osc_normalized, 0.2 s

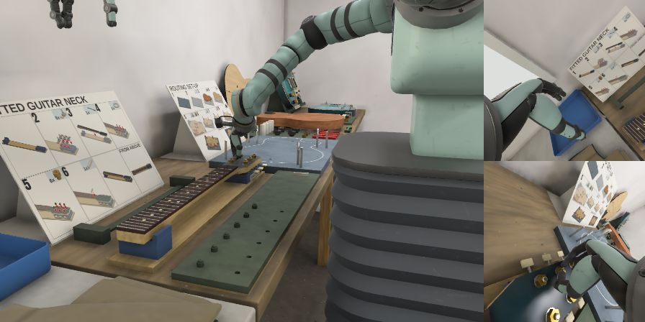R 484 -328 48, 0 0 -100, 50 -87 0, 3, tips 13 28 90, 16 48 92, 6 37 53. L 502 254 389, 0 0 -100, -100 0 0, 70, tips 12 2 105, 18 -80 105, 3 -81 105. Base. Camera 77 774 329, 32 -92 -24, -94 -33 0

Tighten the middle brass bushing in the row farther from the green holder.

[0.000, 0.000, 0.000, 0.001, -0.011, -0.096, 1.00, 0.000, 0.000, 0.000, 0.000, 0.000, 0.000, 0.000, 0.000, 0.000, 0.000, 0.000, 0.000, 0.000, 0.000, 0.000, -0.73, 0.000, 0.000, 0.000, 0.000, 0.000, 0.000, 0.000, 0.000, 0.000, 0.000, 0.000, 0.000]
